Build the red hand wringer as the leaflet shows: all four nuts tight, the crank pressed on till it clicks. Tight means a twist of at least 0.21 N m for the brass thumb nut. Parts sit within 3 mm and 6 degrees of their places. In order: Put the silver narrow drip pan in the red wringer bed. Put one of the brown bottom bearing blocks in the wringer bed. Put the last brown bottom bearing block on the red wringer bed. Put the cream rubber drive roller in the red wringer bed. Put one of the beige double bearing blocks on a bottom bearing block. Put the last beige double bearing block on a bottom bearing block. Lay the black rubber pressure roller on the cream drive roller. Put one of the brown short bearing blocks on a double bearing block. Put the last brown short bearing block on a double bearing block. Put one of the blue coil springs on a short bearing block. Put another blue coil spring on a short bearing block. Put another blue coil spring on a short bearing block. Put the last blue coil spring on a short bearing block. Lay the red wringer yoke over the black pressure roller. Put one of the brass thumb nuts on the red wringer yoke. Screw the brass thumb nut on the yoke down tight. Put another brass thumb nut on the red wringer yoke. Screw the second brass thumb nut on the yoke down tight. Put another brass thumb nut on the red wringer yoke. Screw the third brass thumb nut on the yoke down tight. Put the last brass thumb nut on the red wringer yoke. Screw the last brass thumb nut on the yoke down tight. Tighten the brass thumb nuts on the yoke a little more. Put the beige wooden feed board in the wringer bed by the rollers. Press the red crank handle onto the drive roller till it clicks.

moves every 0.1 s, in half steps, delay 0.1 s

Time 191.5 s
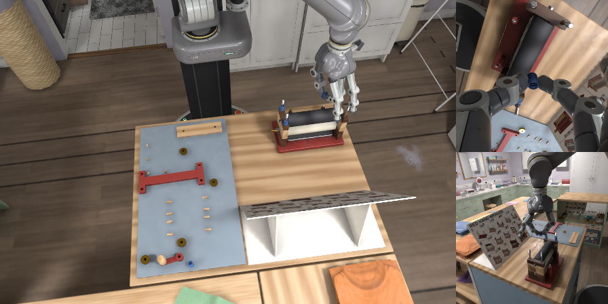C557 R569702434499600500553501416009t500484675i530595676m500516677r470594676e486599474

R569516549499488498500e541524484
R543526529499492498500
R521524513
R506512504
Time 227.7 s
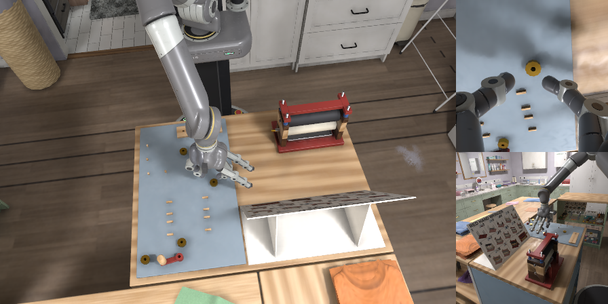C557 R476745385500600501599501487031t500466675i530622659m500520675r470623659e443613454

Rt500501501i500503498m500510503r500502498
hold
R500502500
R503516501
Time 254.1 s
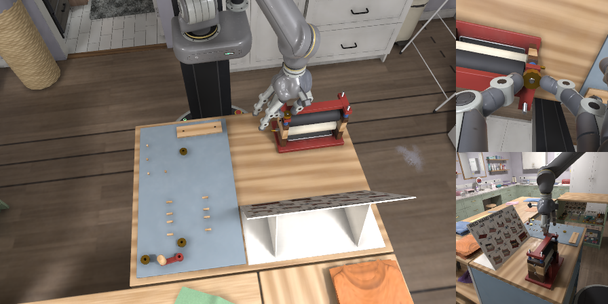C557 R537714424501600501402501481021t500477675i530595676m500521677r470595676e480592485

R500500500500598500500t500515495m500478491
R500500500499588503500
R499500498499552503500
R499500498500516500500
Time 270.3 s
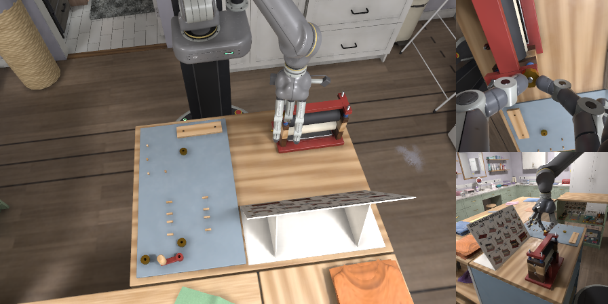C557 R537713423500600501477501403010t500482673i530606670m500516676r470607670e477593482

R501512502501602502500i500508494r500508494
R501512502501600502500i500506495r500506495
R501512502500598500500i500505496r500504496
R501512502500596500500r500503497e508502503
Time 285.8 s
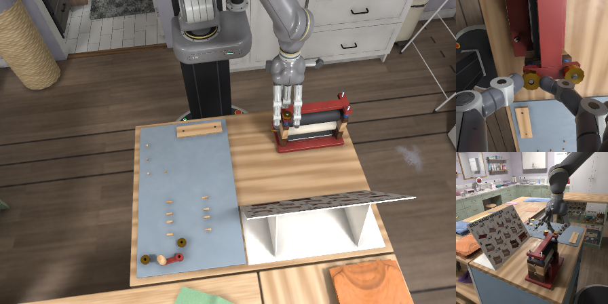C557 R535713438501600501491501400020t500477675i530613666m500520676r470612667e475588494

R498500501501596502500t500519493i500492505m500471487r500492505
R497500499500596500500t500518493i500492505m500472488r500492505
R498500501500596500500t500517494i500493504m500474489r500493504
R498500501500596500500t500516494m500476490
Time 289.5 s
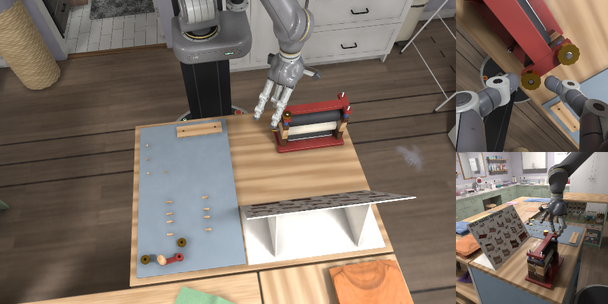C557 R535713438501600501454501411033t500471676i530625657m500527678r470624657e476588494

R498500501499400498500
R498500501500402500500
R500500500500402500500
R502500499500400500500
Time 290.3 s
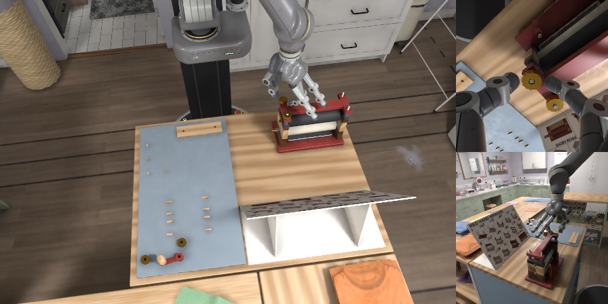C557 R536713438500600500588500453033t500471676i530625657m500527678r470624657e473589492

R499500498500400500500
R501500502500400500500
R501498502500402500500
R498498501500402500500
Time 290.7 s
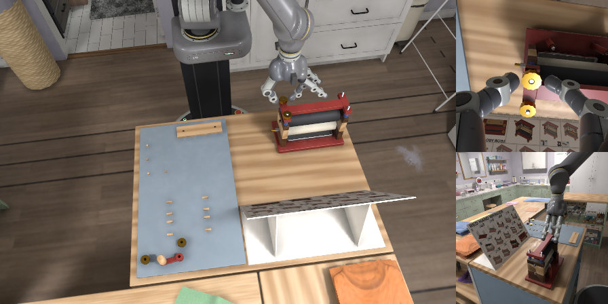C557 R536713438500600500596500528033t500471676i530625657m500527678r470624657e470589489

R497500499500402500500
R497500499500400500500
R500500500500398500500
R500500500500398500500
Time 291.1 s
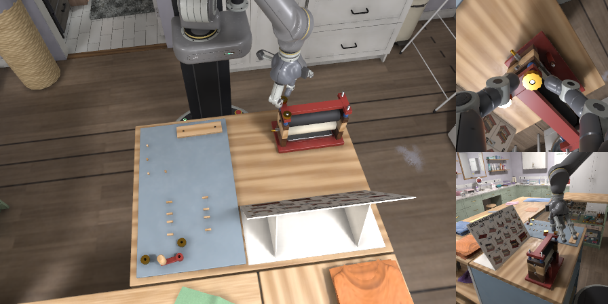C557 R536713439500600500548500587033t500471676i530625657m500527678r470624657e467590486

R498500501500398500500e475510472
R498500501499396498500
R500500500499412498500
R501500502500454500500
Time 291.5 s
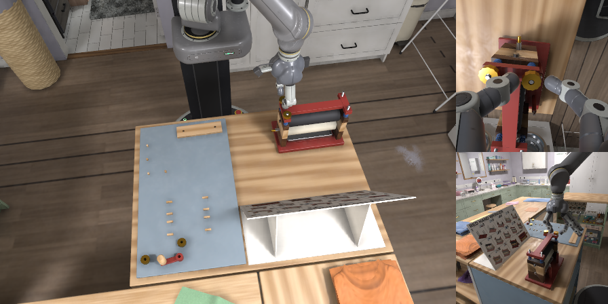C557 R535713439501600500470500596033t500471676i530625657m500527678r470624657e462592481

hold
hold
hold
R499500498t500505500m500496500
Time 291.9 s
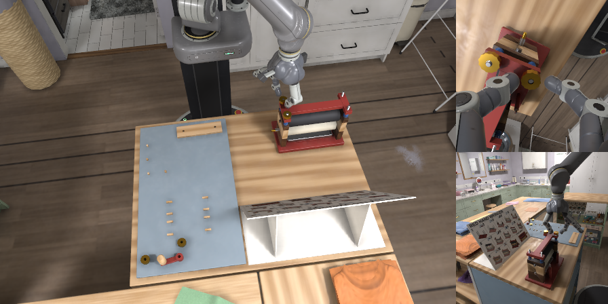C557 R536713439501600500451500587033t500471676i530625657m500527678r470624657e460593479

hold
Rt500505500m500496500
Rt500501500m500496500
Rt500505498i500498501m500493498r500499500
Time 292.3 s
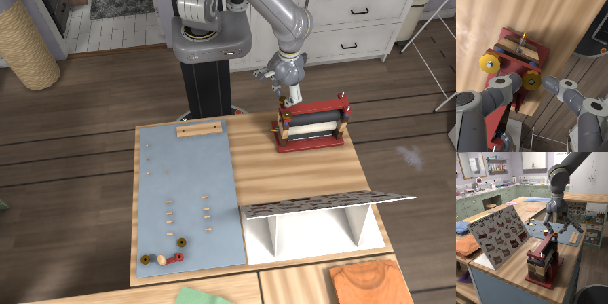C557 R536713439501600500452500588026t500474676i530625657m500524678r470624657e460593479

Rt500514495i500494505m500480493r500496503
Rt500522491i500493506m500469486r500493506
Ri500492506m500471486r500492506
R501500502500516500500i500492506m500472487r500492506
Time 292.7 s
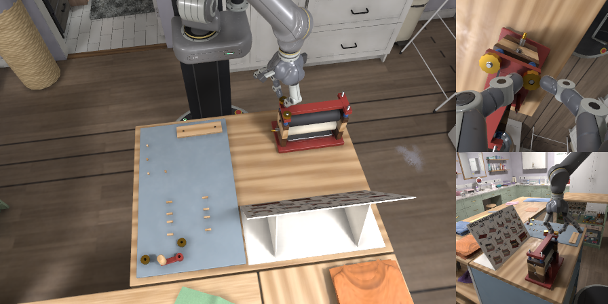C557 R535713439501600500452500588021t500476675i530620661m500521677r470621660e460593479

R501500502500558500500t500516494i500492506m500478491r500492506
R503500501500592500500t500511497i500492505m500485495r500492505
R503500501500604500500t500513496i500492505m500483494r500492505
R503500501500604500500t500515495i500492505m500480492r500492505
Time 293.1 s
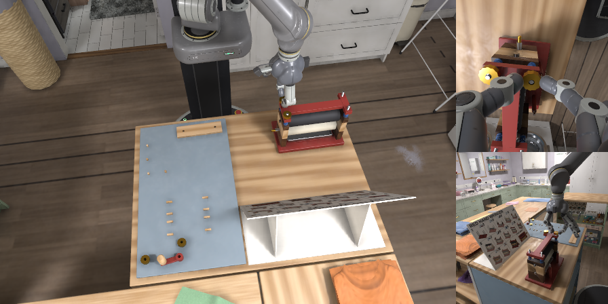C557 R536713439501600500490500600021t500476675i530610668m500521677r470611668e463592482

R503500501500602500500t500516494i500492505m500478491r500492505
R502500499502600499500i500492504m500479491r500492504
R502500499502600499500t500515495i500494503m500480492r500493503
R502500499500600500500t500514495i500495502m500481492r500495502
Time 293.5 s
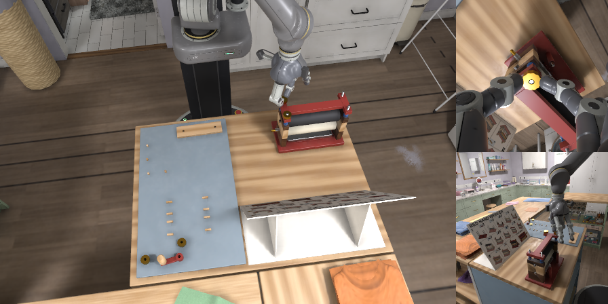C557 R536713439500600500565500576021t500476675i530600674m500521677r470601674e468590487

R502502499500600500500i500496502r500496502
R502502499502598499500
R501500497502598499500
R501500497500600500500
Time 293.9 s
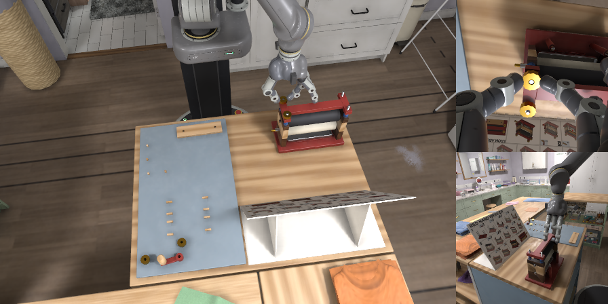C557 R536713438500600501600500500021t500476675i530595676m500521677r470595676e472589491

R501502497500600500500
R499502498500600500500
R498502496500600500500
R499502498502600499500
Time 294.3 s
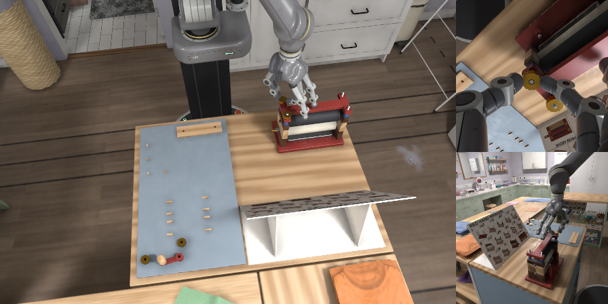C557 R536713438500600500577500436021t500476675i530594677m500521677r470594677e474589492

R499502498502600499500
R499502498500600500500
R499502498500600500500
R497502499500598500500
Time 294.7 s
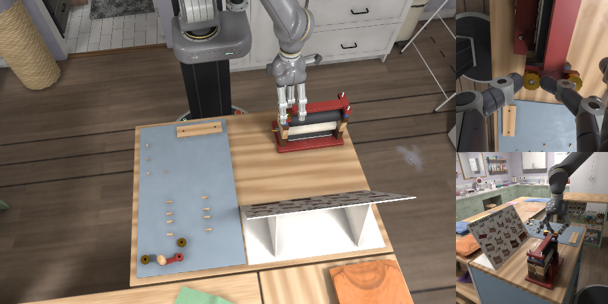C557 R535713438501600501510501401021t500476675i530594677m500520677r470594677e476588494

R497502499500600500500
R498502501501600502500
R498502501501596502500
R498502501500594500500
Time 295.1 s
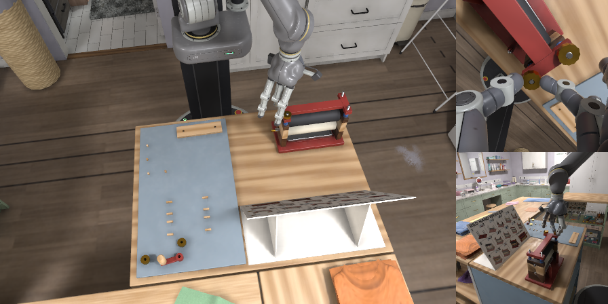C557 R535713438501600501431501428021t500476675i530594677m500521677r470594677e478588495

R496502502500596500500
R499502503500596500500
R499502503500594500500
R499502503500594500500
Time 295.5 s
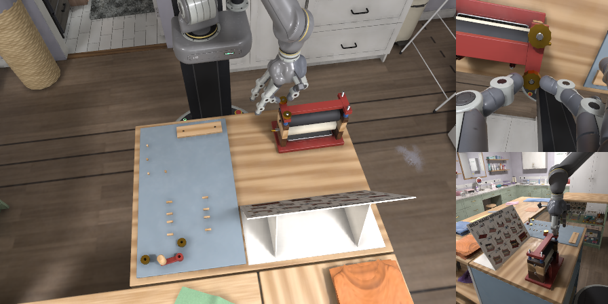C557 R535713439501600500401501485021t500476675i530594677m500521677r470594677e478588497

R499502503501596502500
R499502503503596501500
R500502504500580500500
R500502504500542500500t500515495m500480492
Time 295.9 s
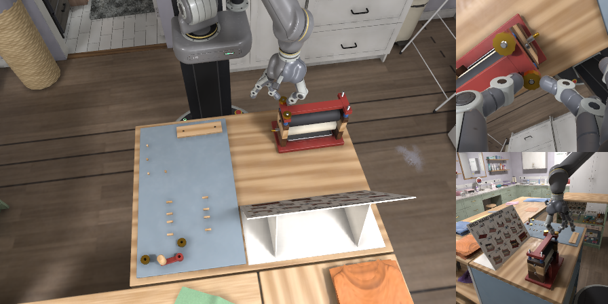C557 R535713439501600500417501556021t500476675i530594677m500521677r470594677e479588498

hold
R501502502
hold
Rt500509497m500488496
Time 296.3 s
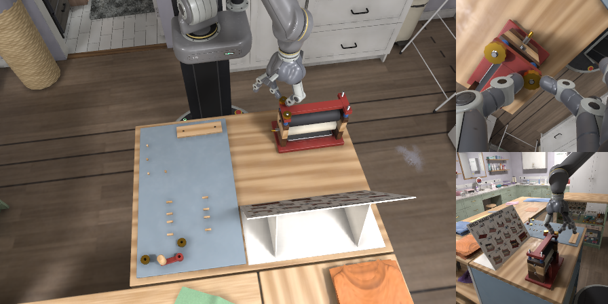C557 R535713439501600500429501571023t500476676i530594677m500522678r470594677e479588498

Rt500501500m500498500
Rt500499500m500501500
Rt500497500m500502500
Rt500497500m500503500
Rt500497500m500503500
hold
Ri500506497r500506497
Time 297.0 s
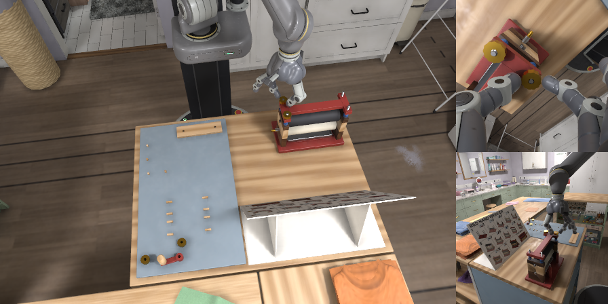C557 R535713439501600500429501570029t500472676i530594677m500525678r470594677e480588498

R499500498500484500500t500499500i500517491m500501500r500517491e493500494
R499500498500446500500t500499500i500519489m500502500r500517491
R499500498500416500500t500499500i500518489r500516490
R500500500500406500500i500514490r500514489
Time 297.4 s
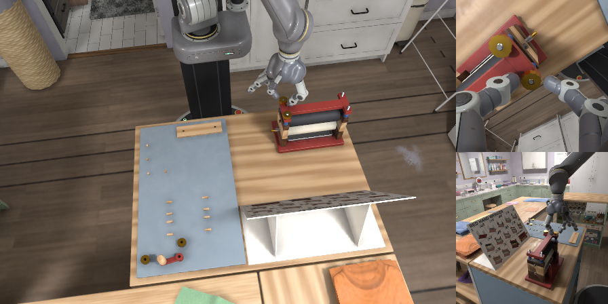C557 R535714439501600500412501548032t500471676i530611668m500526678r470610668e479588497

R500498500500404500500i500510492r500512490
R500498500499404498500i500506495
R500500500499406498500i500503497r500504496
R500500500500406500500i500503497r500502498
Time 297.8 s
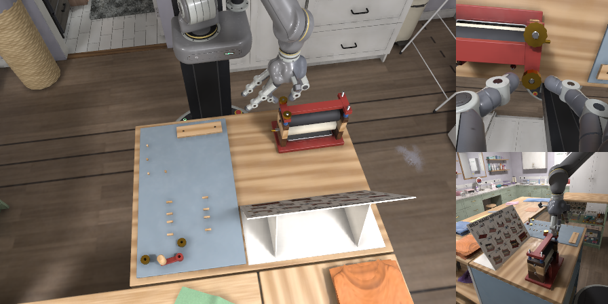C557 R535713439501600500406501467033t500471676i530623659m500527678r470623658e478588496

R502500499500404500500
R502502499500404500500i500504496r500501500
R499500498500404500500
R500500500499402498500
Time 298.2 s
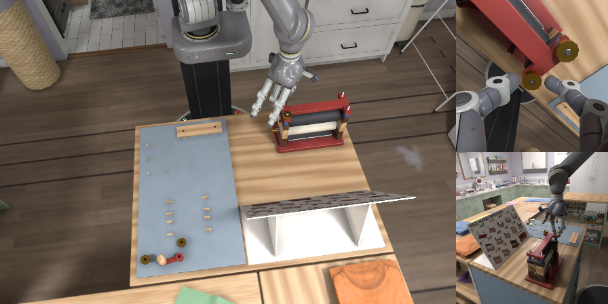C557 R535714438501600501446501416033t500471676i530622660m500527678r470625656e477588495

R500500500499400498500
R498498501500400500500
R500498500500400500500
R500500500500402500500e488502488
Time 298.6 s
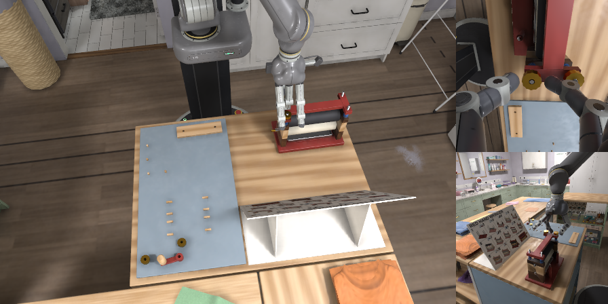C557 R535713438501600501520501402033t500471676i530622660m500527678r470625657e476588494

R500500500500402500500
R498500501500400500500
R501500502500400500500
R501500502499402498500
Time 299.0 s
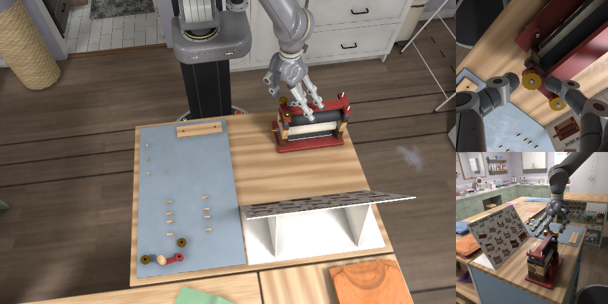C557 R536713438500600501583500445033t500471676i530622660m500527678r470625657e473589492

R500500500499402498500
R498500501498400501500
R500500500498400501500
R500500500500400500500
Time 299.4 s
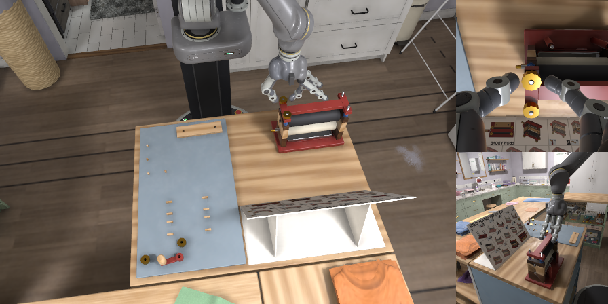C557 R536713439500600500598500519033t500471676i530622660m500527678r470625657e471589490

R500502500500402500500
R498500501500402500500e482506479
R498500501500402500500
R497500499500400500500
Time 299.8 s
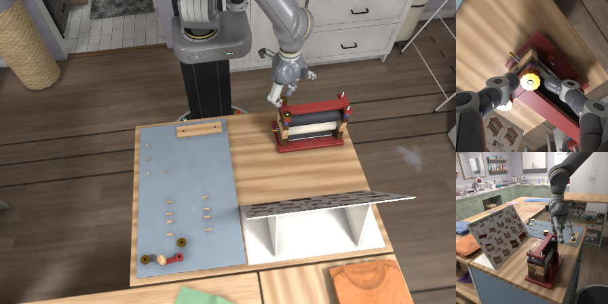C557 R536713439500600500557500582033t500471676i530622660m500527678r470625657e468590487

R500500500500398500500
R502500499497396499500
R500500500499396498500
R498500501500414500500
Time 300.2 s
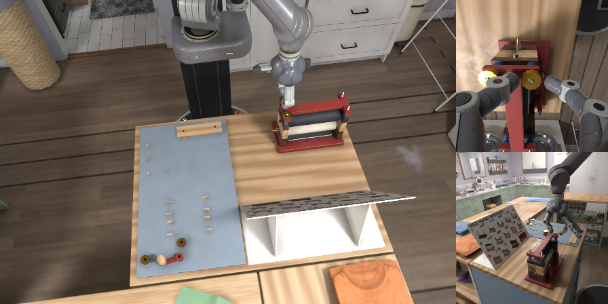C557 R536713439501600499480501598033t500471676i530622660m500527678r470625657e464592483

R500500500500454500500
R500500500
hold
hold
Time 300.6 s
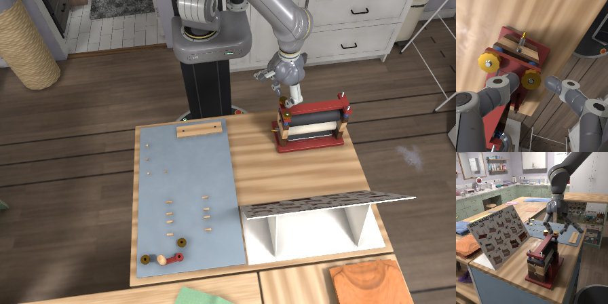C557 R536713439501600500451501587033t500471676i530622660m500527678r470625657e461593479

Rt500505500i500503497m500496500
hold
Rt500505500
Rt500501500m500496501
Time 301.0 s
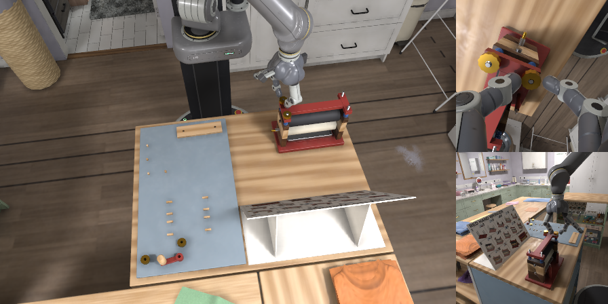C557 R536713439501600500452501588027t500474676i530621660m500524678r470625657e461593480

Rt500504498i500503497m500495498r500499501
Rt500512496i500499500m500484494r500496503
Rt500517494i500496504m500477490r500492507
Rt500517493i500494505m500477490r500493506
